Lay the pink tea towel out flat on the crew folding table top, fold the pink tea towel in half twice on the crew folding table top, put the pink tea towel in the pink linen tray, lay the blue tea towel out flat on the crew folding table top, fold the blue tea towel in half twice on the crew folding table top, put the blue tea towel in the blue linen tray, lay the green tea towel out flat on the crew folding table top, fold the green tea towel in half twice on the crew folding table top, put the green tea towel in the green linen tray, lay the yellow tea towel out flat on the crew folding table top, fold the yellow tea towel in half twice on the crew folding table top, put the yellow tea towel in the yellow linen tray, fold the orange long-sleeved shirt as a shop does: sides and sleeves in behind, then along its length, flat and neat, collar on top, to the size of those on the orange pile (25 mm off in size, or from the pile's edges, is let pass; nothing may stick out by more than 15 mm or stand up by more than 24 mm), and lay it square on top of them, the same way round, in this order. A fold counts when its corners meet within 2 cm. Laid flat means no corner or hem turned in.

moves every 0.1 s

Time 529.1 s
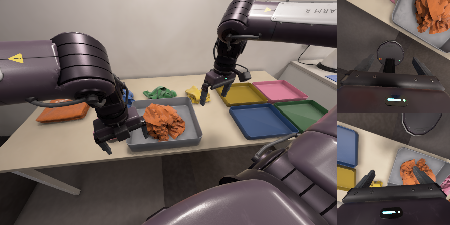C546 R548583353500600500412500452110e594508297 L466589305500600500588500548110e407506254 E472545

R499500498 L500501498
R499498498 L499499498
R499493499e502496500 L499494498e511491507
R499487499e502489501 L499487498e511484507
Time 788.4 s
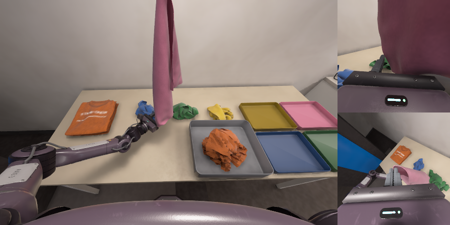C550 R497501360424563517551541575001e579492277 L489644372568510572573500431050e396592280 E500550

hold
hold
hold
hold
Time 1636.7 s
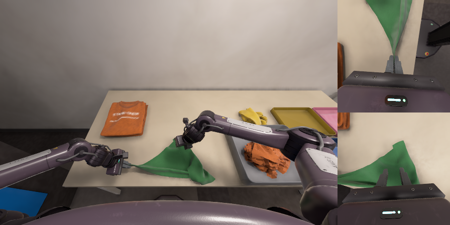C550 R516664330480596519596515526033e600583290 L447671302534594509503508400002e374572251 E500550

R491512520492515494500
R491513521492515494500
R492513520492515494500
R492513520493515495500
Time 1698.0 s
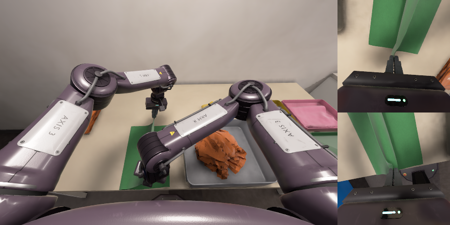C550 R477640284476596513593527477002e551557312 L476641364478597493405477477002e450546312 E500550

R499502495496516505500 L496501496504484502500
R498502495497516506500 L496500497504484502500
R498503495497515506500 L496502497504484502500
R499503495497515506500 L495502497505484502500e511499499
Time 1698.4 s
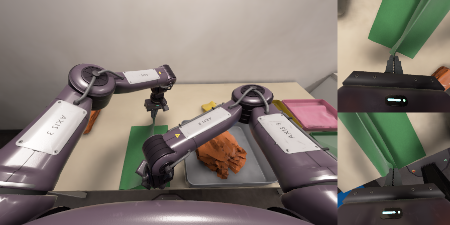C550 R477641283470594515582533454002e554561312 L475641363477597493415476453002e449547312 E500550

R499503494496516506500 L495501497505484502500e510498499
R499502493496516506500e517507498 L496501497505484502500e511501499
R499503494496515506500e516511498 L496503497504484502500e511502499
R499503495497515505500e516510499 L496502497504485502500e511500498
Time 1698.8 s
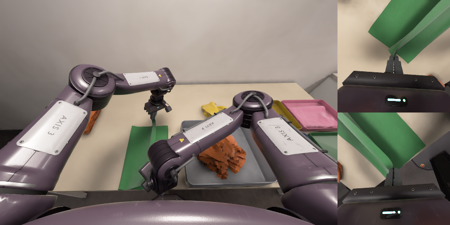C550 R477642282466592518565537434002e557565311 L474642362476597493429477433002e449547312 E500550

R500502495497514504500e515506497 L497500498504486502500
R503506494497510502500e517505497 L501504498504489500500
R506510495496506500500e518505498 L505509498504493498500
R509513497496501497500e519502498 L508513499503497497500
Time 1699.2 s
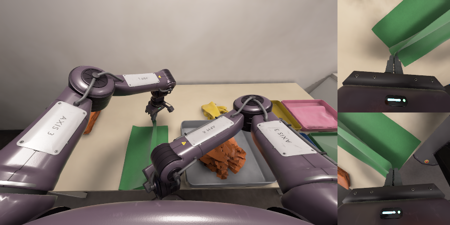C550 R479645281466592519555536424002e558568310 L476645361477597494439481423002e448547312 E500550

R512515498496497494500e519500498 L511515499502501496500
R513516498496496493500e517499497 L513515499502503495500
R512516497497496493500e516500497 L512514498502503495500
R508512497498497495500e514499498 L508510499502502496500
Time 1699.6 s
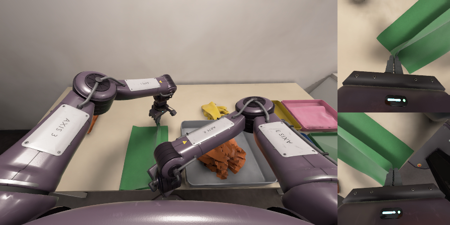C550 R484652281474596514561527426002e561570309 L481652361483598496436486425002e448552312 E500550

R505508497498498497500e513499499 L504506499501502497500
R502504497499498498500e512499499 L501504499
R500501498
hold
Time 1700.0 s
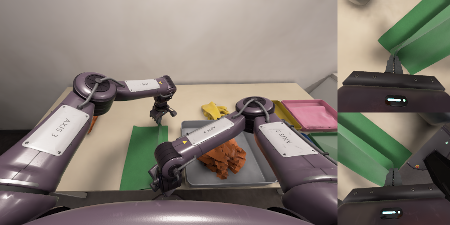C550 R486653281476596513563526426002e561570309 L482653361485599496435487426002e448552312 E500550

hold
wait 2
R501503497499499498500 L500502500
R503505497498499497500 L502504500501501499500
R505509497497498495500 L505507499501501497500
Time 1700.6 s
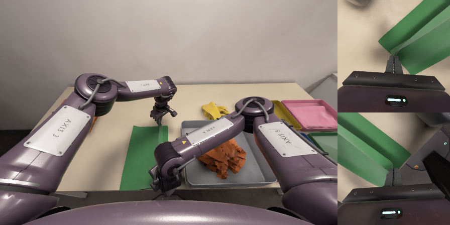C550 R486653281477597512563524426002e561570309 L483654361485599496434487426002e448553312 E500550

R508512497496497493500 L509510498501502496500
R510514498496497492500 L510513498501502495500
R510514498496497492500 L511514498502502495500
R510515497496496491500 L511514498502502495500
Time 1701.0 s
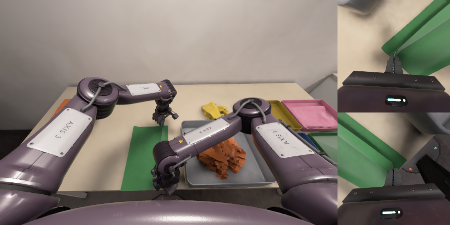C550 R491659280487599506568513428002e559571309 L488659360491600497432492428002e448556312 E500550

R510514497496497491500e500493502 L510512498502502495500
R508512498496498493500e499489503 L508511498501501495500
R505510499497499494500e500490503 L505509499502501495500
R503507499498499496500e502495501 L502506499502501496500
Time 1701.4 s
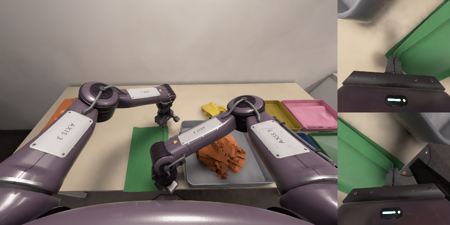C550 R494664280498600501571502429002e554569310 L492663360498600499430498429002e447559312 E500550

R501504499499499497500 L501503498
L500503498
hold
hold
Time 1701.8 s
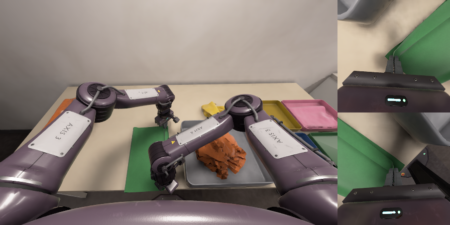C550 R495664280500600501571500430002e553569310 L492664360500600500429500429002e446559312 E500550

hold
R498499499500500501500 L498499499500499500500
R497497499501500502500 L496496499500499501500
R496493499502500504500 L494491499500498503500
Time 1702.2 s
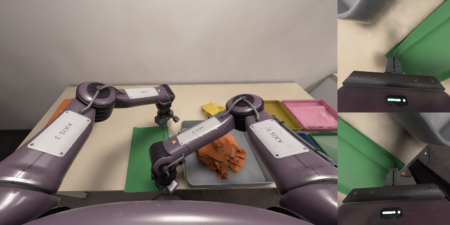C550 R495663280498600502571503430002e554568310 L492663360498600499430498429002e446559312 E500550

R495488498503500506500 L491487498500497505500
R495485498504500508500 L490484498499496506500
R494485497505500509500 L489483499499496506500
R494484497505500508500 L488483499499496506500
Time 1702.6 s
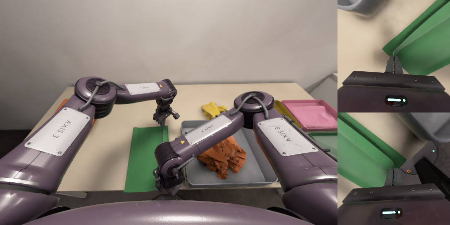C550 R493656280485599509570516430002e559566311 L488656359490599497435491425002e447555312 E500550

R492483498504500507500 L487482498499497506500
R489482498503500507500 L485481498499497505500
R487481497502501506500 L484480499499497504500
R485480498502502505500 L484480499499498504500
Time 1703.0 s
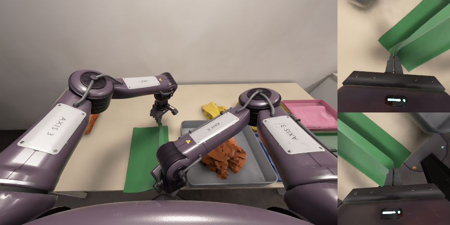C550 R488648280476596513567526430002e561563311 L482647359483598495438486423002e446550312 E500550

R484480498502502505500 L484479499500498504500e507484499
R484480498502502504500 L484479498500498504500e507480499
R484479498502502504500 L484478498500498504500e509480498
R484480497501502504500 L485479499500498503500e510480497
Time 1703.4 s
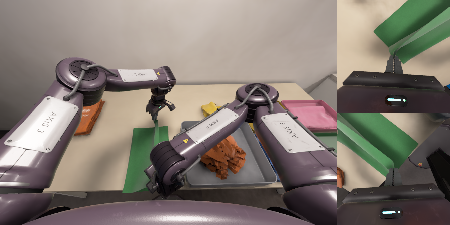C550 R482639279470594517562533429002e557559312 L476639359478597494441482421002e445543312 E500550

R485483497501502504500e501482502 L486482499500498503500e511482497
R489487498501501503500e502477502 L489486499e511488498
R493493498e506482501 L492492499500499501500
R496498497500500501500e510491500 L495498498500499501500
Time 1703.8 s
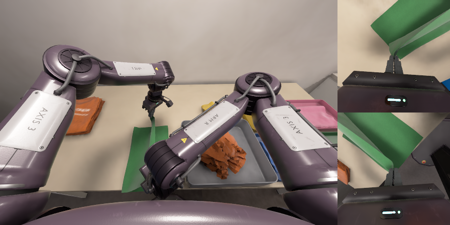C550 R479633279467592519560536429002e553552313 L473633359476597493443480420002e444536311 E500550

R497499498 L497499499
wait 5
R499501498
hold
hold
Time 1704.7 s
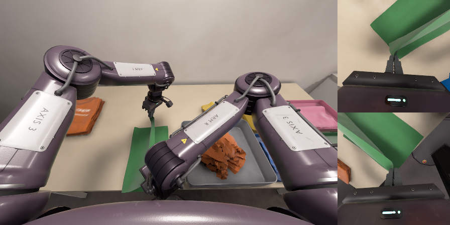C550 R479634279466592519559537429002e552552312 L473634359476597493443480420002e444536311 E500550

R498496498e512494500 L499495499e512497499
R498488498e512486500 L499487499e511490499
R498481498e513481500 L498480499e511484499
R499480498e513481500 L498480499e511483500
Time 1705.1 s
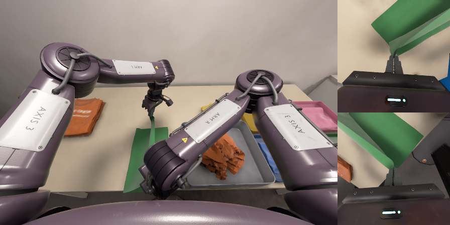C550 R478631279466592519559537429002e552551312 L473631359476597493443480420002e444536311 E500550

R499483498e513481500 L498482499e511484500
R498487498e513483500 L498486500e512485500
Le513492500
L498500499
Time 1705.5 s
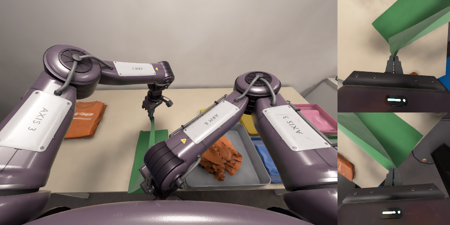C550 R478633279466592519559537429002e552551313 L473633359476597493443480420002e444536311 E500550

hold
R499500498
hold
hold
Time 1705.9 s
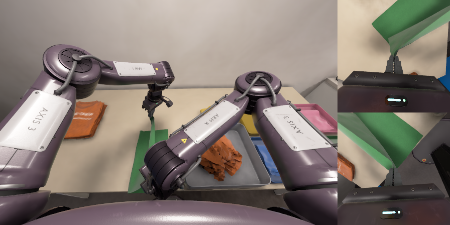C550 R479633279466592519559537429002e552551312 L473633359476597493443480420002e444536311 E500550

R498501498 B500503500
B500513500
B500527501
B500540501
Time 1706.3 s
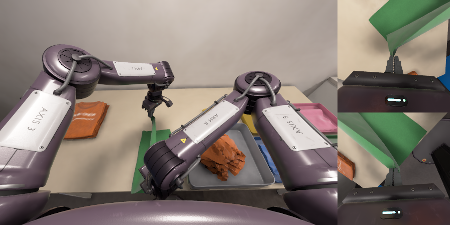C550 R477633279466592519559537429002e552551313 L471633359475597493443479420002e444536311 E500550

B500546502
B499544502
B499535501
B500520500
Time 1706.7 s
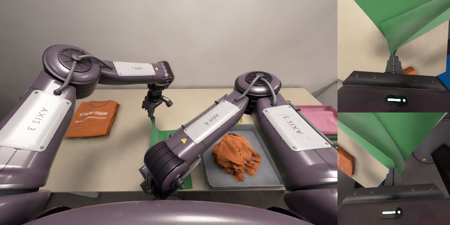C550 R480633279467592519560536428002e556551312 L474633359476597493443480420002e448536311 E500550

hold
hold
hold
hold
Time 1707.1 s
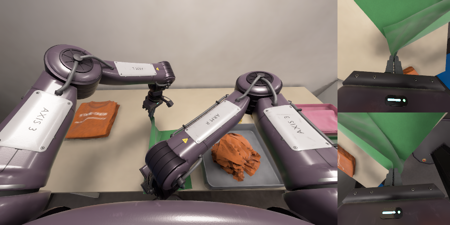C550 R478633279466592519559537429002e551551312 L473633359475597493443479420002e443536311 E500550

hold
hold
hold
hold
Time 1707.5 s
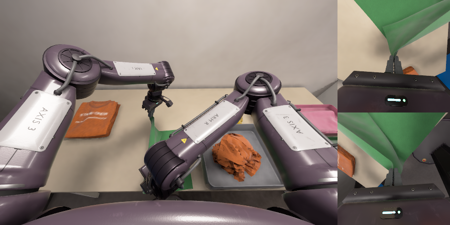C550 R479633279466592519559537428002e552551312 L473633359476597493443480420002e444536311 E500550

hold
hold
L498500498
R498501499
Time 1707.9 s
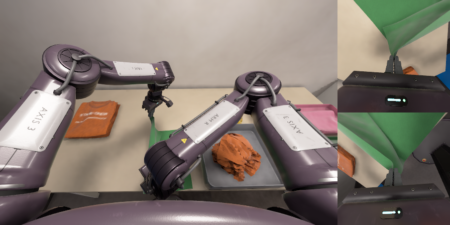C550 R479633279466592519560537429002e552551313 L473633359476597493443480420002e444536311 E500550

hold
R497500498 L497500499
R495498497499499499500 L495498498500501499500
R492495496498497498500 L491495497500502498500
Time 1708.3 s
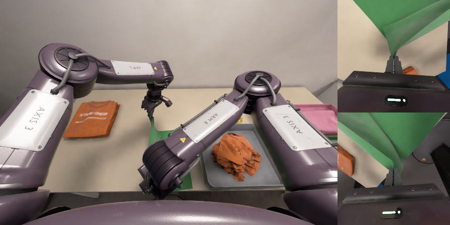C550 R477632279467593518561535429002e551551312 L472632358476597493442480421002e443535311 E500550

R488492496497495498500 L487492497500503498500
R485490495496494498500 L485490497500503498500
R485489494496494497500 L485489496500504498500
R485489495496494497500e501486500 L485488496500504497500
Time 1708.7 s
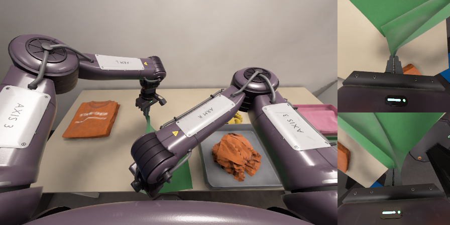C550 R472627277469595510568529433002e548549312 L466628357479598494437482424002e435531310 E500550

R485489494496494498500e502478499 L484487496501504497500
R485490494496494498500e503481499 L485488496501504498500
R487490495495494497500 L486490496500503498500
R490492496496495498500 L490492497500502498500
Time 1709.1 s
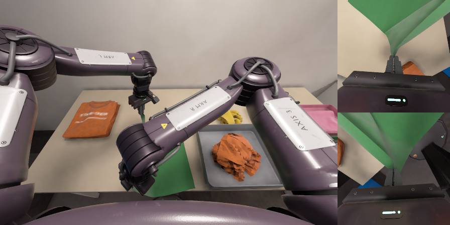C550 R467623276472596502574523437002e544542312 L461623356483598495433484428002e427527307 E500550

R493497497498497499500 L493496498
R496500498 L496499499500501500500
hold
hold
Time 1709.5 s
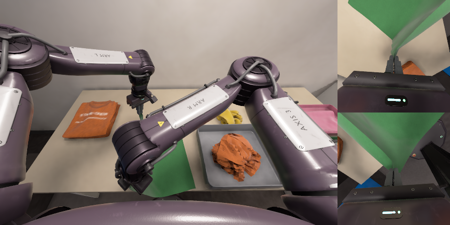C550 R466622276472596501575522438002e543541311 L460622355483598494432484428002e425526307 E500550

L498500500501500500500
hold
hold
hold
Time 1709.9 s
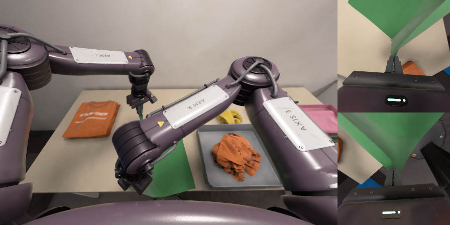C550 R466622276472596501575522438002e543541311 L460622355483598495432484428002e425526307 E500550

hold
hold
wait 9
R501501498 L500501499
R505502498 L502501498501499500500
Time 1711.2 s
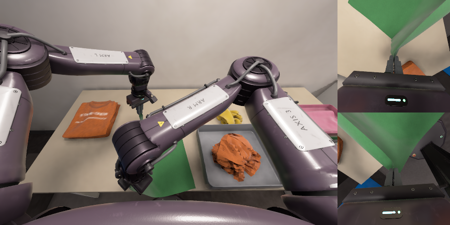C550 R466622276472596501575522438002e543541311 L460622355483598495432484428002e425526307 E500550

R513502497499499499500 L505501496501497501500
R519503497498499498500 L508501495501496501500
R523503497 L509502495501496501500
R524503497498500498500 L509503494501496502500
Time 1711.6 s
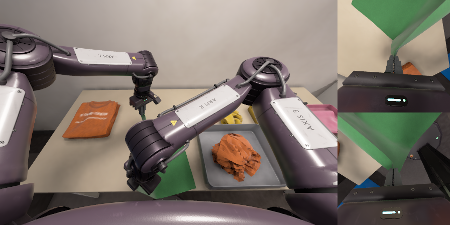C550 R472623275474596499576520438002e550542312 L463623354482598495435484425002e427527307 E500550

R523504497 L510503494501496502500
R522505497499500498500 L511504495501496501500e523498502
R521507498 L512507497501496501500e527497502
R520510499499501499500 L515509498502496501500e527502503
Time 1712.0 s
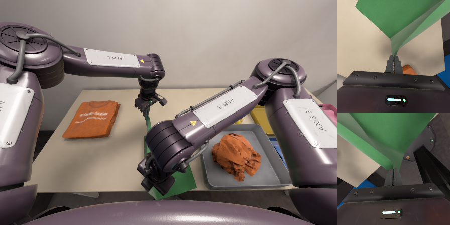C550 R484624274476597498576518438002e559543312 L469624352480598495441484421002e432526308 E500550

R520512499 L518511499502496500500e527508504
R520513499499501500500 L520513499502496500500
R519513500 L520513499502496500500
R518513500500501499500 L519513500502496500500
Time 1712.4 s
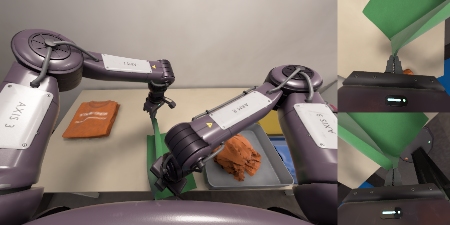C550 R493629275475597497575517436002e570546310 L478629352479598496446485417002e440530309 E500550

R516514500e533503491 L516514500502497499500
R515515500 L515515500502497499500
R515517500501500500500 L515517501502497498500
R516518500 L515519500502498498500
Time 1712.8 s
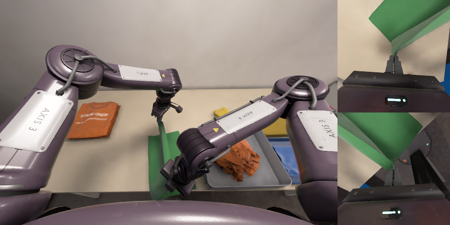C550 R500637275476597497575517436002e578552308 L485637353480598497449487415002e446537311 E500550

R515517500501500500500 L515517501502499498500
R515518499 L515517501502499498500e522521499
R515518499502499499500 L514518500502498498500
R514518500 L513518500502498498500
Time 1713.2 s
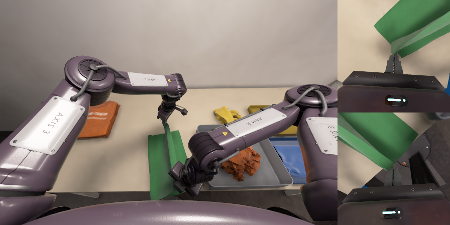C550 R508644276476597500575519437002e586556304 L493644354483599499451491413002e450542311 E500550

R513518501501500499500 L514517501502499497500
R513520502501500499500e529505481 L513519501502500497500
R513521502502499498500e527504483 L513519501503500496500
R513521502e525505481 L512520501502501496500
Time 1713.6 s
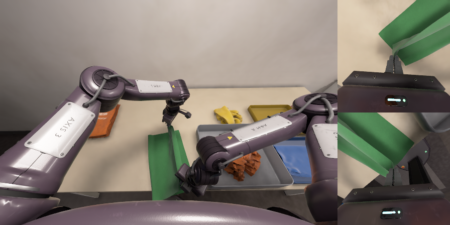C550 R513651277477597501576519437002e593559300 L499650355487599501451495413002e454548311 E500550

R511519502502500498500 L510520501502501496500
R509517501 L509518500502501497500e514521496
R506512501501499499500 L506512500502500497500e513517497
R503508500 L502508499501500498500e513512497
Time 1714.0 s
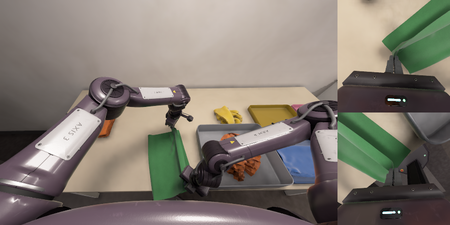C550 R519659278479598504576519438002e597562297 L504659356493600504450499413002e456556310 E500550

R500504499500500499500 L500504499e513506497
Le512504498
hold
R499500499
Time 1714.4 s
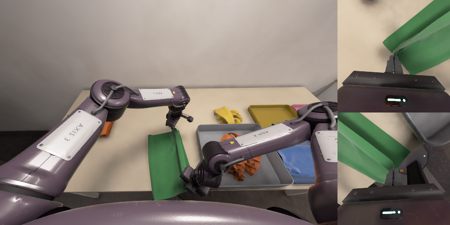C550 R519659279479598504576519438002e597562297 L505660356493600504450500413002e456556310 E500550

hold
hold
R496498499 L495498499
R492495499500499500500 L491495499500500501500
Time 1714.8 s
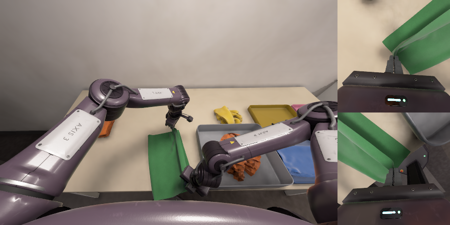C550 R519659279479598504576519438002e596562297 L504659356493600504450500414002e455556311 E500550

R486491498499499501500 L485491499499499502500
R482488498499499501500 L480487499499498503500
R481485499499498501500 L477485500499498504500
R481483499498498501500 L476484500499499504500
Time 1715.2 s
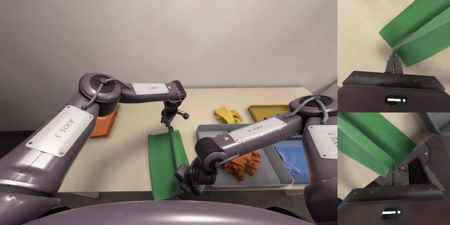C550 R512653279477597502577520440002e591561301 L496653356488599502452496413002e451552312 E500550

R480482498 L476482500499499504500
R480483497499499501500 L477481500499499503500
R479483497499499500500 L478482499499499503500
R479483497498499500500 L478483499
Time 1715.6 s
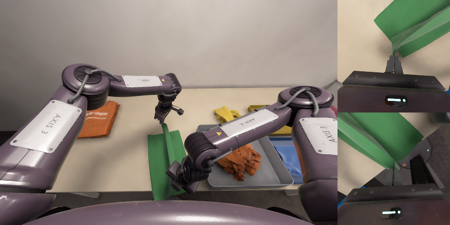C550 R503645278476597500578520440002e583557306 L487645356484599500453492412002e445546312 E500550

R479483498e492486504 L478483498499500502500
R479483498498499500500 L477482499499500502500
R478482497 L479482498499499502500e501482498
R478482496 L479482498499499502500e503477497
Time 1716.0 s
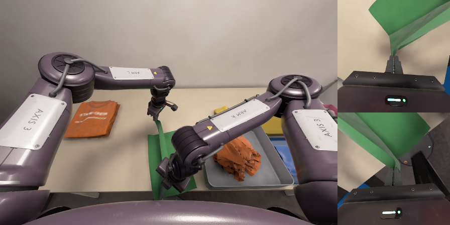C550 R496637278476597498578519440002e574552309 L479638355482598498453490412002e439540312 E500550

R479484497499500500500 L479482498
R478486497 L478483498500500501500
R476486498499499500500 L476485499499500501500e498484496
R476487498 L475486499e500482495
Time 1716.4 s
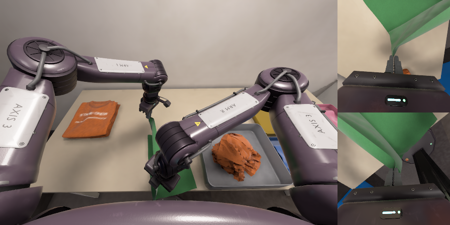C550 R487630277476597497578518440002e564548312 L471631355480598497453487413002e433532310 E500550

R476487498 L475486498e497484495
R476487498500499500500 L475487498500501500500e494488496
R475490497500498500500 L474490498e493491497
R473494497500498501500 L474494498499501500500
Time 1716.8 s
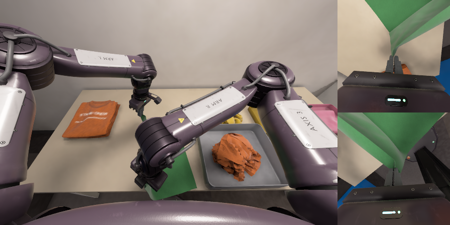C550 R476624276476597497579518442002e554545312 L459625354480598496452486413002e426526307 E500550

R473498497500499502500 L474498498
R475501498500499503500 L475501498
R481502498 L481502499
R488502498500499501500 L487501500500501501500
